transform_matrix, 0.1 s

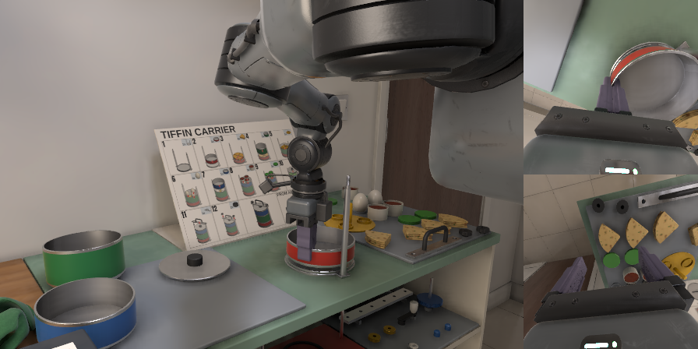R 481 -619 152, 0 1 -100, 0 100 1, 94. L 496 -116 46, 0 0 -100, 37 -93 0, 4. Base. Camera -148 489 414, 77 -59 -23, -60 -80 1
right matrix: -1.000 0.004 0.001 0.481 0.004 1.000 0.006 -0.619 -0.001 0.006 -1.000 0.152; gripper: 0.094
left matrix: 0.927 0.374 0.001 0.496 0.374 -0.927 -0.004 -0.116 0.000 0.005 -1.000 0.046; gripper: 0.004
base: 0.000 0.000 0.000

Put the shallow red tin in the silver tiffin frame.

right matrix: -1.000 0.004 0.001 0.481 0.004 1.000 0.005 -0.619 -0.001 0.005 -1.000 0.151
left matrix: 0.928 0.372 0.002 0.497 0.372 -0.928 -0.008 -0.117 -0.001 0.008 -1.000 0.045; gripper: 0.000
